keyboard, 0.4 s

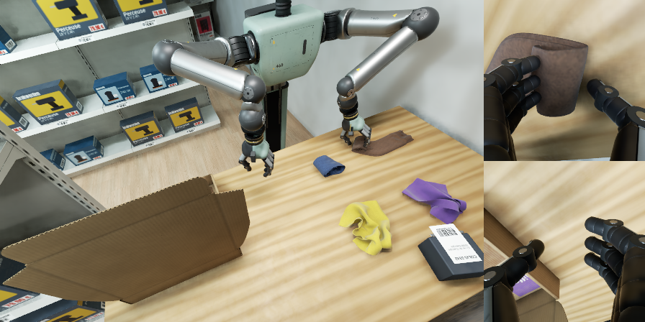R -17 620 508, 0 100 0, 99 0 -16, 45, tips 0 -32 145, 23 31 147, 0 31 147, -23 30 147. L 461 774 750, 36 92 -18, -82 40 41, 52, tips 0 35 145, 23 -34 147, 0 -35 147, -23 -34 147. Base. Camera 805, -9 74 66, 99 12 0

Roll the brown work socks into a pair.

R> x1 L> d6 f3 s3 k2 l4 x19 thumb 0 -11 -2 index 0 7 0 middle 0 8 -1 ring 0 8 -1
